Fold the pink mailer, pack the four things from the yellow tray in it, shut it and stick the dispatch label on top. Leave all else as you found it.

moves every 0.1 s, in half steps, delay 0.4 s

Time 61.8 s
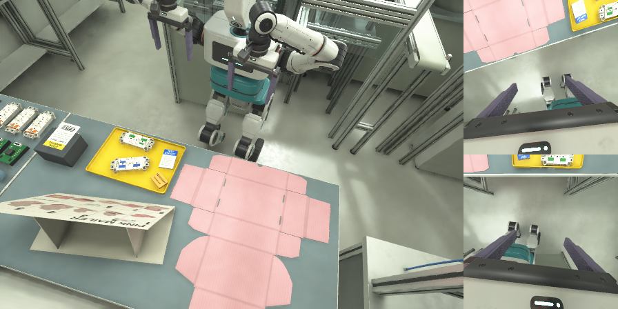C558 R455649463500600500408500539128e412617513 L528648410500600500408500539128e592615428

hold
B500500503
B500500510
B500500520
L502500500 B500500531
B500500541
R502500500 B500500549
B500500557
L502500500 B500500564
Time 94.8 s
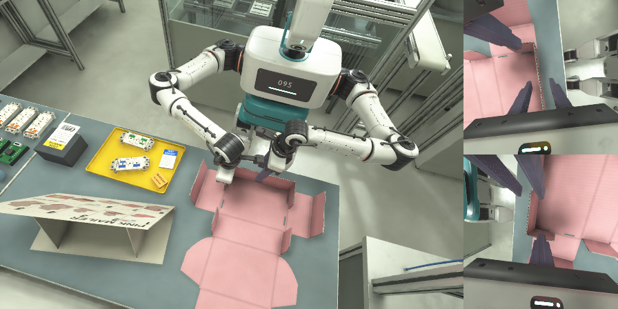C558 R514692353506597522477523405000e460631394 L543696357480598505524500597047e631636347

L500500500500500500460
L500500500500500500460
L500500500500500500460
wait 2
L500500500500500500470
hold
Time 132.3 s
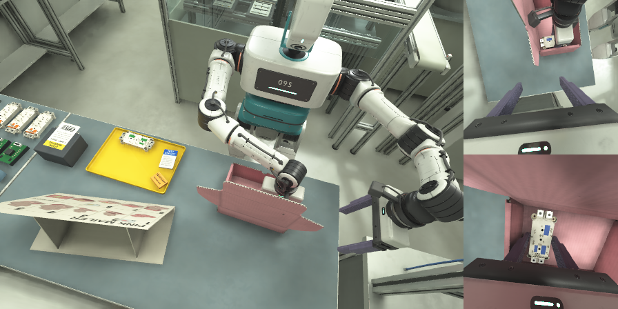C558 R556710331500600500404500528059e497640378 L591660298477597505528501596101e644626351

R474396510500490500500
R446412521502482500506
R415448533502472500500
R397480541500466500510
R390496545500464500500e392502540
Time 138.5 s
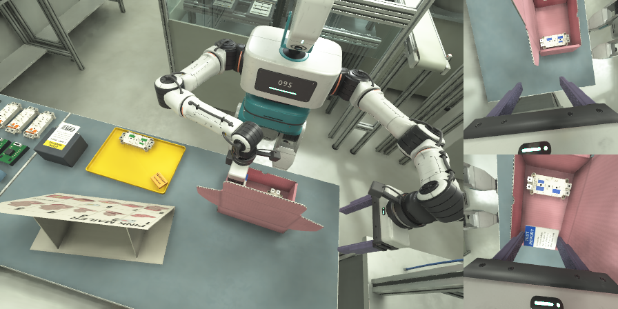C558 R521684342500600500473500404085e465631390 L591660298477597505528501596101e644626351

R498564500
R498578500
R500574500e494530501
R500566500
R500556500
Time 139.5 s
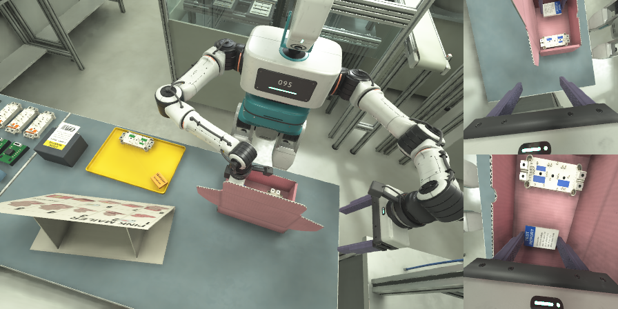C558 R521708342500600500473500404085e464642390 L591660298477597505528501596101e644626351

hold
hold
hold
hold
R500496500
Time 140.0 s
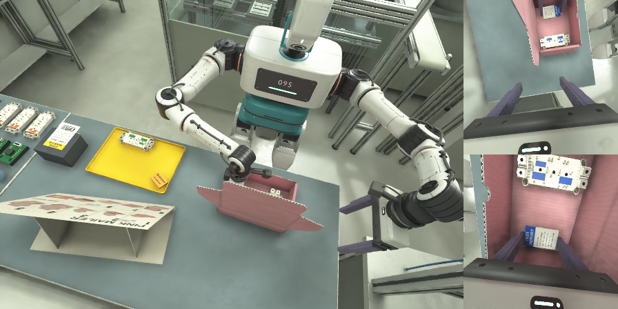C558 R521710342500600500473500404091e464643390 L591660298477597505528501596101e644626351

R500484500
R500464500
R500428500
R495396503
R473394517e481446517
R448410533500500500494e461452534
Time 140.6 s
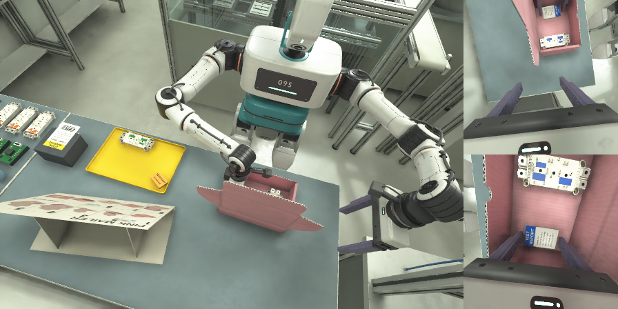C558 R521708342500600500473500404095e464642390 L591660298477597505528501596101e644626351

R423446549
R406480562502502500490
R397496566
R395500567
R394506565e435512596
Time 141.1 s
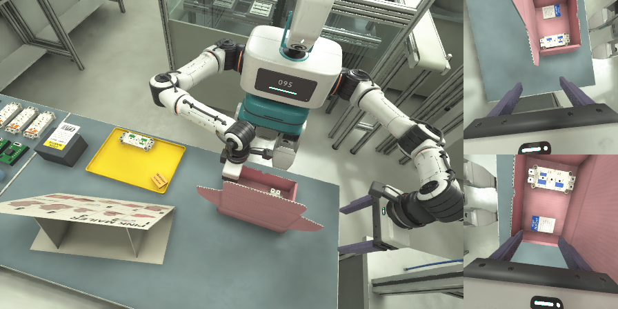C558 R513683346500600499473499404095e455631398 L591660298477597505528501596101e644626351

R393510561502502501494e445508598
R390514557
R389516554
R389516554
R389516554500500502495
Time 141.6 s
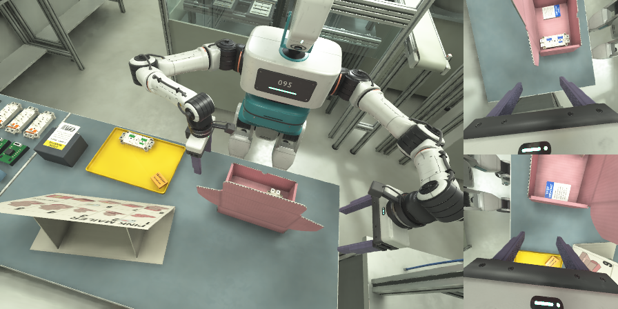C558 R485683364501600499472500404079e436634423 L591660298477597505528501596101e644626351

R391516553
R391516553
R389516554502502500500
R391516553502502500496
R397514552
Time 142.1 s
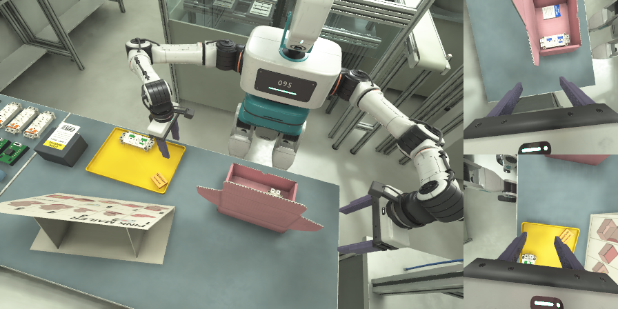C558 R454687379500600500471500404074e429639450 L591660298477597505528501596101e644626351

R408512545
R439508529
R472506513
R490502502
R498500500
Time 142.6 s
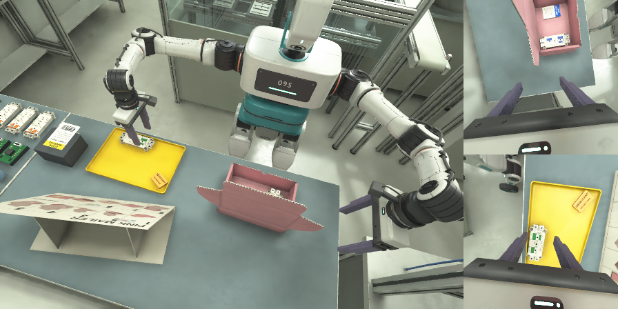C558 R425691393501600500470501405070e429640467 L591660298477597505528501596101e644626351

hold
hold
R498530500498498500493
R499558502
R499558502500498500500
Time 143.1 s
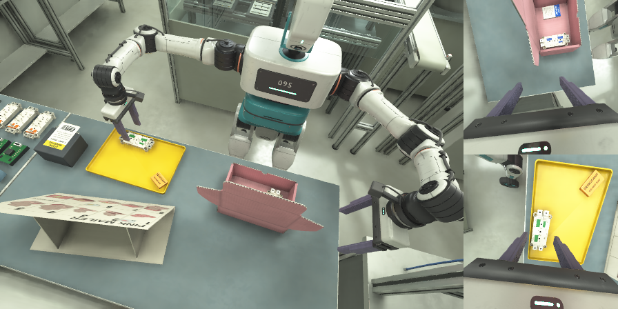C558 R419692396501600500470501404070e430640468 L591660298477597505528501596101e644626351

R500540500
R500530498
R500522500
R500512500
R500504500
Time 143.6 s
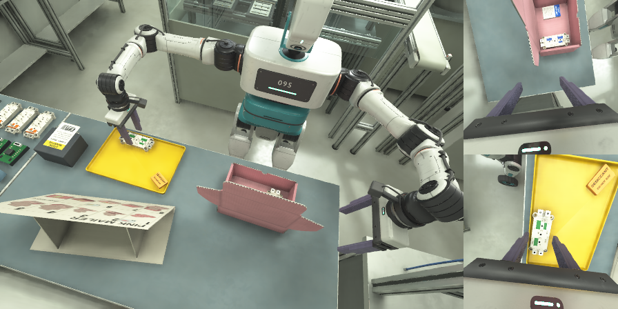C558 R419702396500600500472500404063e430641470 L591660298477597505528501596101e644626351

R496500493
R494500485
R495500481
R495502481
R498508490
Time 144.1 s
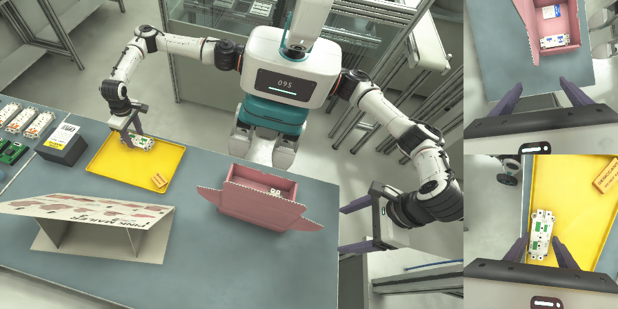C558 R419706396500600500472500404063e430641470 L591660298477597505528501596101e644626351

R500516502
R501522506
R501528504
R501530504
R501530504500500500477
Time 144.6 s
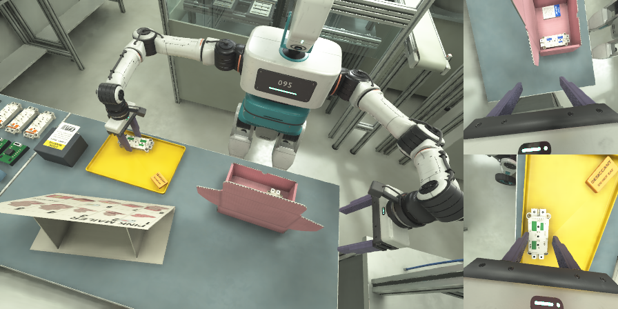C558 R418706392500600500472500404063e429642467 L591660298477597505528501596101e644626351

hold
hold
hold
hold
hold
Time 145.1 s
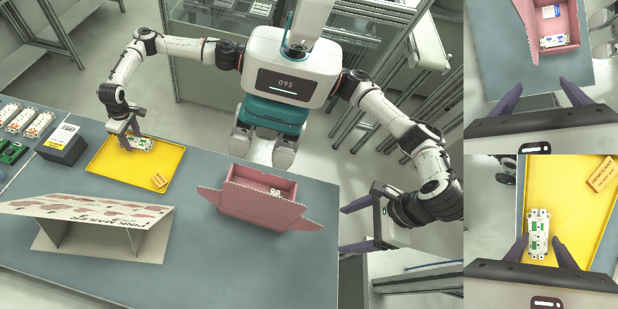C558 R418706392500600501472501404062e429642466 L592660298477597505528502596101e644626351

R497528503
R497518503
R497500503
R502456500498502500500
R515410492496506501500
R550414476498518500500e499486478
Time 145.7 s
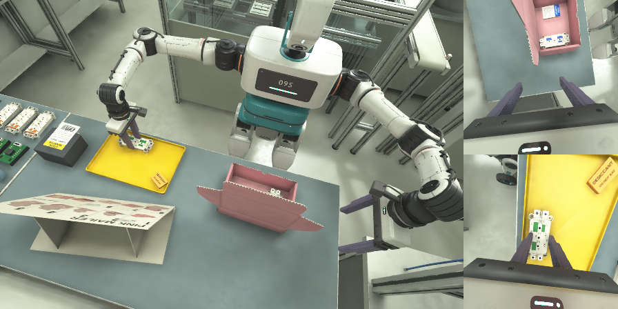C558 R418706393500600501472501404043e429642466 L592660298477597505528501596101e644626351

R583446461500530500500e496484460 Le502496500
R601472451500536500500
R607482449500538500500
R611486448502540500500
R611488448502540500500
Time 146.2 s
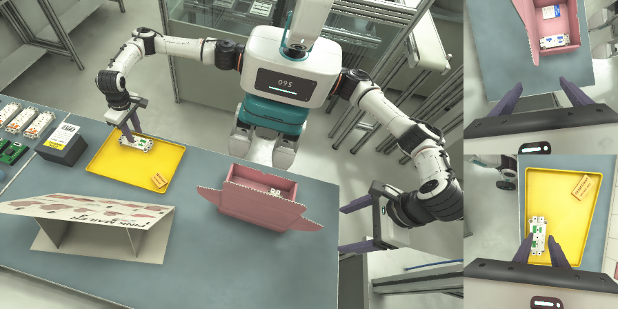C558 R428690388500600500460500408040e429639462 L591660298477597505528501596101e645626351

R609488449500540498500e511486419
R609488449500540498500e517478418
R609486449500540498500e525480409
R609486449500540498500
R609490447500540498500
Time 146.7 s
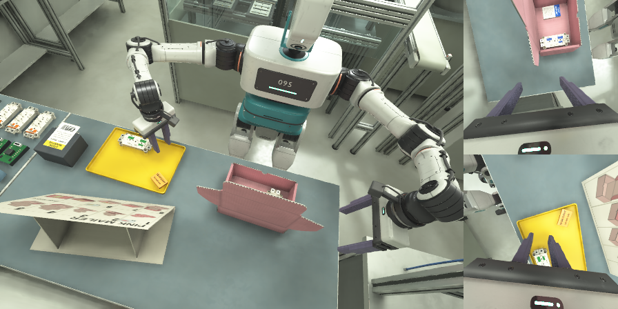C558 R458686374499600500429500429040e430637441 L591660298477597505528501596101e644626351

R609494447500540500500
R609498447498542500500
R609500447498544499500
R609502447498544499500e571484421
R609506447500542498500e579484425
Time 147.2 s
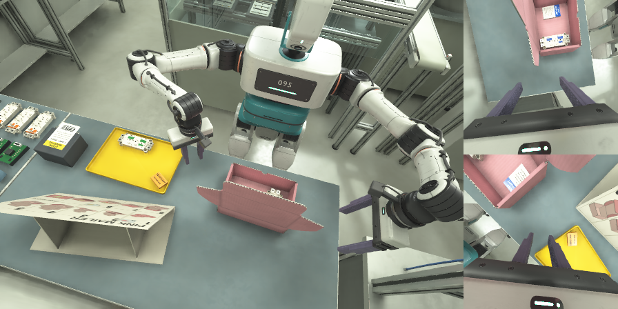C558 R488683360499600501408500460040e441632415 L591660298477597505528501596101e644626351

R609506447498542499500e582490433
R607506447498542499500e592492437
R603504448498540499500e592492447
R592504453498536499500
R560502469498524500500
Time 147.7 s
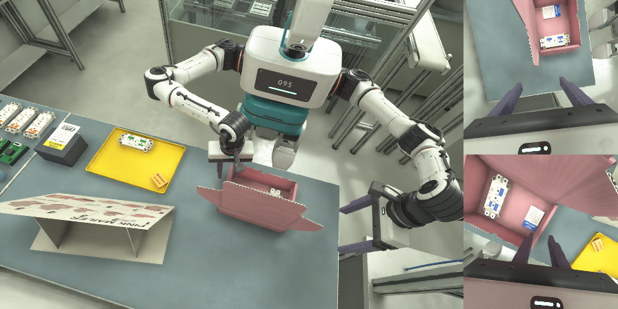C558 R518684346500600501400500500040e462629393 L591660298477597505528501596101e644626351

R527500485498512500500
hold
R500500498
R500500498500500498500
hold
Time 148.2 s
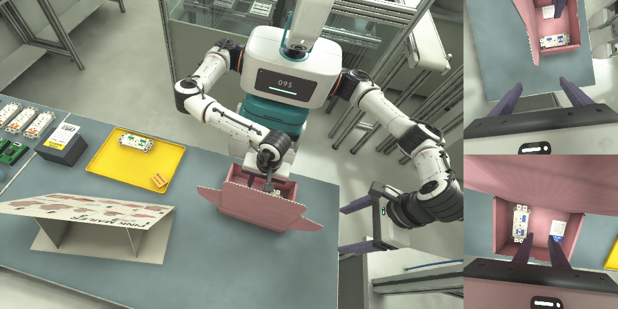C558 R538684336499600501404499527040e481627383 L591660298477597505528501596101e644626351

R491500504500496500500
R452500524500480500500
R412498544500464500506
R392498555500456500500e394508556
R388498558502454500500e399508566
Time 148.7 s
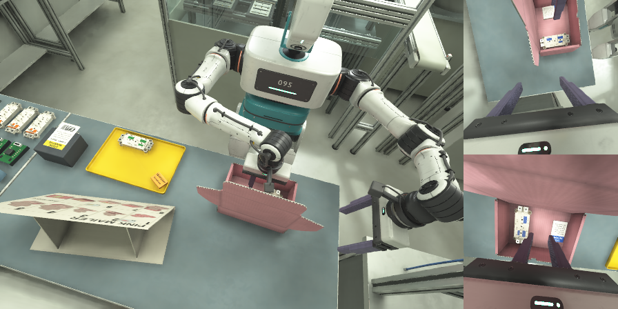C558 R538684336500600500404500526040e480628383 L591660298477597505528501596101e644626351

R390498557502454500500e408506572
R390500557502454501512
R390500557502454501500
R390500555502454501500
R390504555502456501500
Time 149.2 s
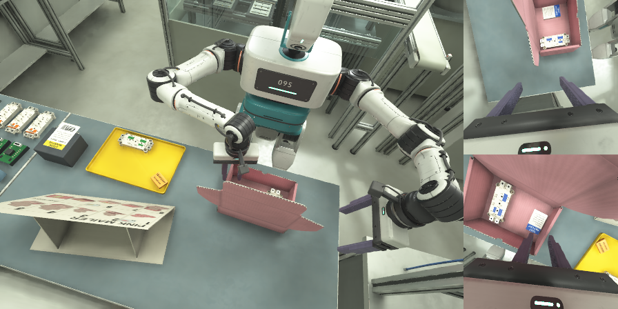C558 R510684350500600499401500488046e454630399 L591660298477597505528501596101e644626351

R390508555502458500505
R389510554502460500500
R391512551502460501500e465510595
R391514551500460502500e474510595
R391512551500462502505e481512591
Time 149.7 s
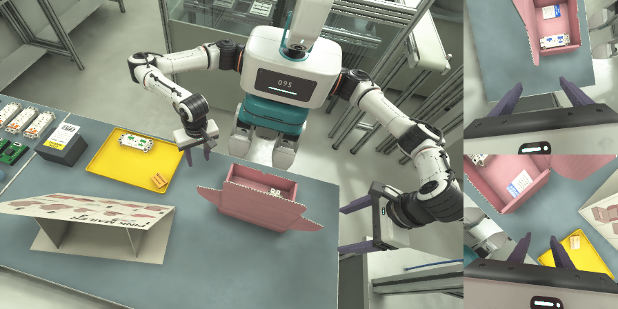C558 R480685365501600499415500448057e436635423 L591660298477597505528501596101e644626351

R389514554500462502500e489510583
R391514551500460502500e495508580
R391512551500460502500e499506572
R391512551500462502505
R397512550500462502500
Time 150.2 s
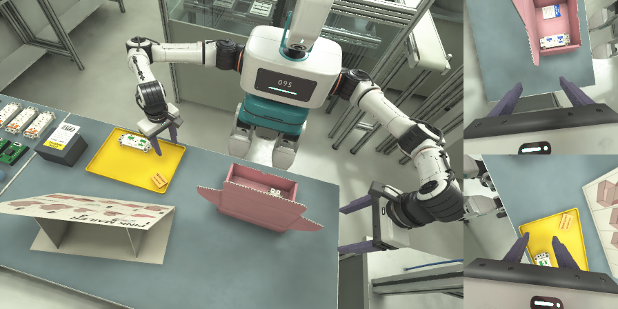C558 R450688379501600500439500421062e429638449 L591660298477597505528501596101e645626351

R408512545500466502500
R439508529500478502500
R470502513500490502500
hold
hold
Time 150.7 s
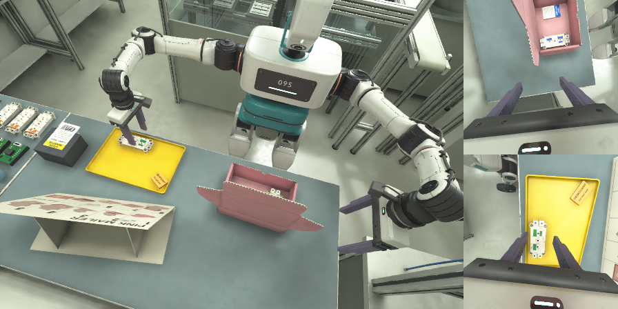C558 R422692393500600500471500404067e429640466 L591660298477597505528501596101e644626351

R500500500500500500500
hold
hold
R503522497500500500494
R505544497
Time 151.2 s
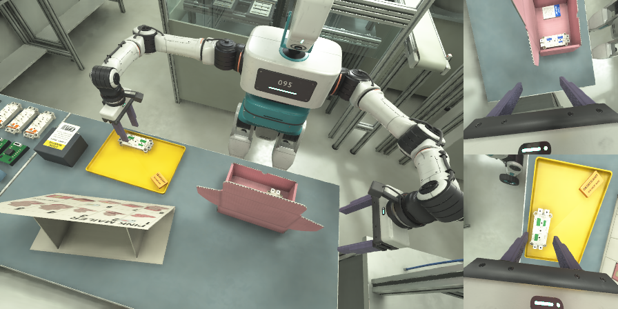C558 R418692394500600500475500403067e429640467 L591660298477597505528501596101e644626351

R504550499
R500544500
R500536500
R500530500
R500524500
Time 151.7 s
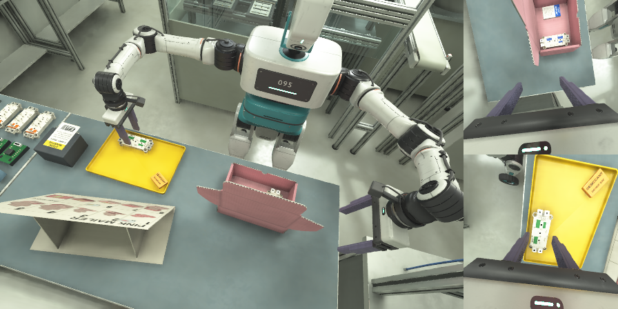C558 R418699394500600500475500403061e430641468 L591660298477597505528501596101e644626351

R500520500
R500518500
R500514500
hold
hold
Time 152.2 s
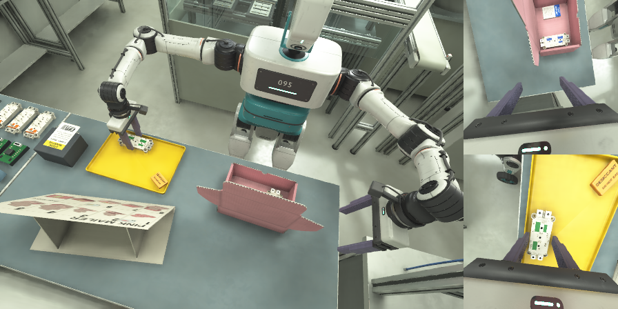C558 R418707394500600500475500403061e430641468 L591660298477597505528501596101e644626351

R500500500500500500479
hold
hold
hold
hold
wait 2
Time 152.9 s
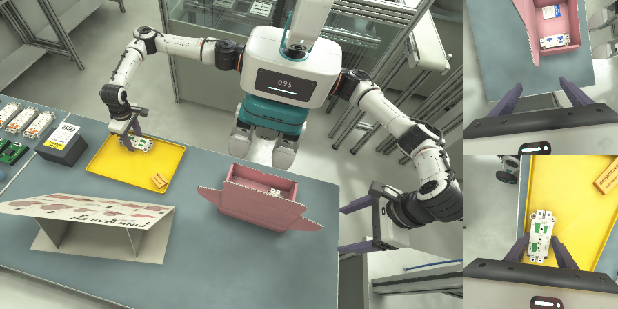C558 R418709394500600500475500403053e430641468 L591660298477597505528501596101e644626351

hold
R500498500
R500490500
R500476500
R501456498
R500440500
R500440500
R500450500
R500470500
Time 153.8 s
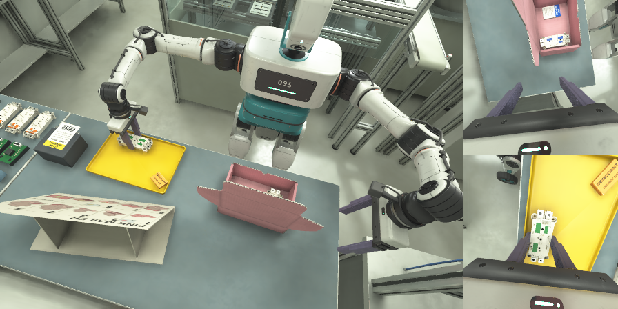C558 R418704394500600500475500403052e430641468 L591660298477597505528501596101e644626351

hold
hold
hold
R543474481500508500500
R586454465500516500500
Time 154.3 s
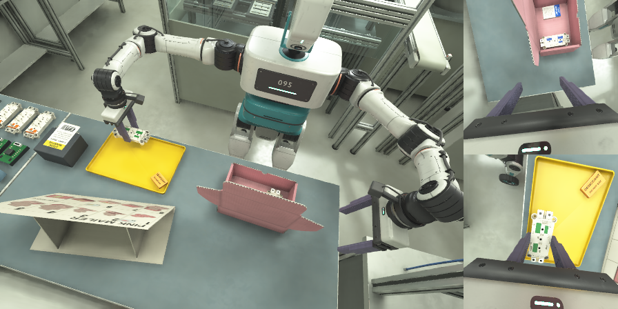C558 R418694394500600500475500403052e429640467 L591660298477597505528501596101e644626351

R606460454500528502500
R609480449500540500500e497488437 Le500502500
R610488445500544498500e499488428
R610488445500544498500e503490421
R612490446501544498500e508488416
R610488445500544498500e517486407
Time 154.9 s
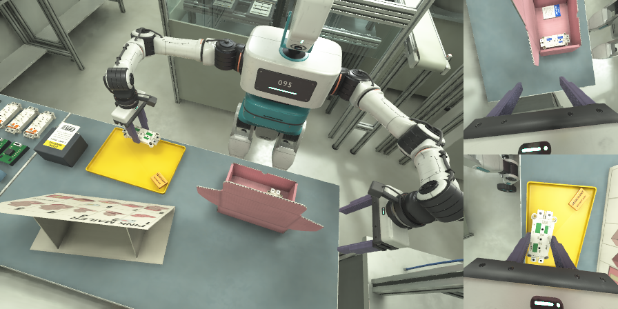C558 R436687386499600500459499409052e429639457 L591660298477597505528501596101e644626351

R610488445500544498500e524482406
R610488445500546500500
R610488445500546500500
R611492446498544499500
R609496447498544499500
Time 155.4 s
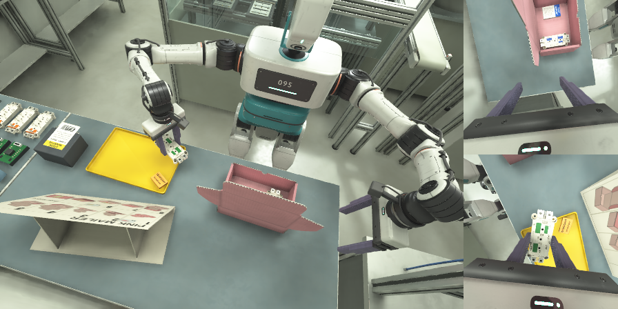C558 R467684371500600500426500433052e432635432 L591660298477597505528501596101e644626351

R608500445498544500500
R610502445500544500500e572486417
R610502445498546499500e580484423
R610502445498546499500e586488430
R608504445498544499500e592490437
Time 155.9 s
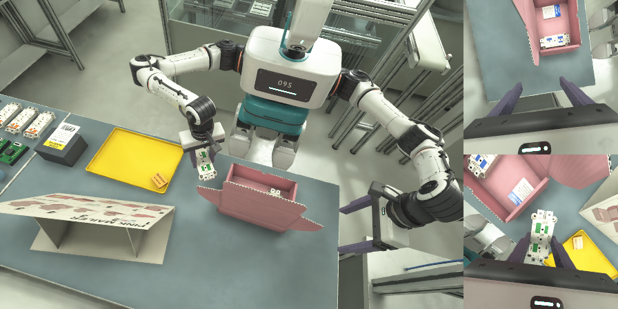C558 R497683357500600501405500470052e447631406 L591660298477597505528501596101e644626351

R605504448498542499500e592490447
R593502453498538499500
R560500469498524500500
R525498486498510500500
R505498495498504499500
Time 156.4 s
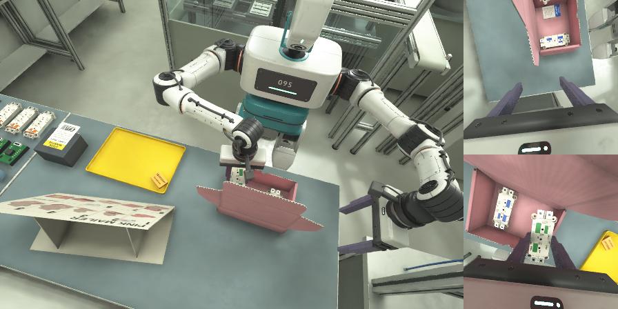C558 R527684342500600501401500512052e472628387 L591660298477597505528501596101e644626351

hold
hold
hold
R500530502500502500500
R501562504500504500500
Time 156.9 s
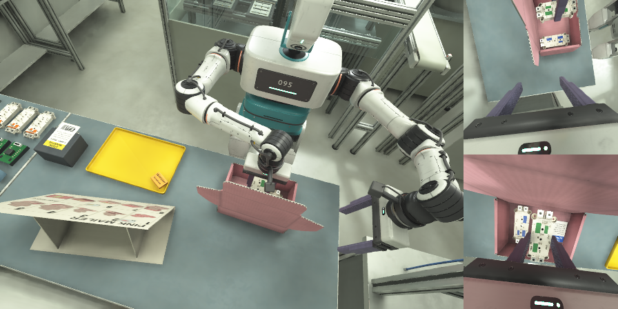C558 R538685336500600500404500528052e481628383 L591660298477597505528501596101e644626351

R501574504
R500570500
R500564500e498528499
R500554502e496520501
R500538500
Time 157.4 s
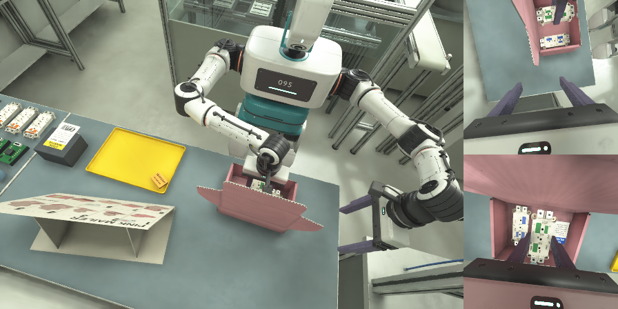C558 R538694336500600500404500529052e480634383 L591660298477597505528501596101e644626351

R500524500
R500512500
R500508500500500500514
R500504500500500500507
hold
